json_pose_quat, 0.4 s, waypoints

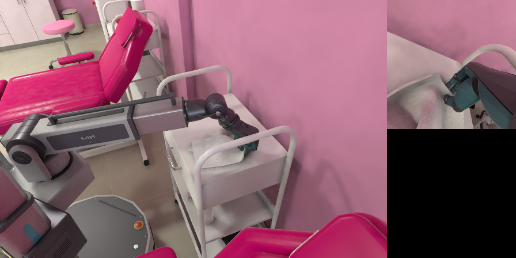R 396 -643 777, 1 0 -100, 32 -95 0, 8, tips 15 31 122, 24 58 122, 7 50 123, -9 31 78, -18 32 70. Camera -300 -795 1453, 68 36 -63, 42 -90 -7
{"arm": {"position": [0.396, -0.643, 0.777], "rotation": [0.000, 0.987, 0.162, 0.007], "gripper": 0.008, "thumb": [0.015, 0.031, 0.122], "index": [0.024, 0.058, 0.122], "middle": [0.007, 0.050, 0.123], "ring": [-0.009, 0.031, 0.078], "little": [-0.018, 0.032, 0.070]}}

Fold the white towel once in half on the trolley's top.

{"arm": {"position": [0.396, -0.643, 0.775], "rotation": [0.001, 0.987, 0.162, 0.007], "gripper": 0.005, "thumb": [0.015, 0.030, 0.123], "index": [0.024, 0.050, 0.119], "middle": [0.007, 0.051, 0.124], "little": [-0.018, 0.033, 0.070]}}
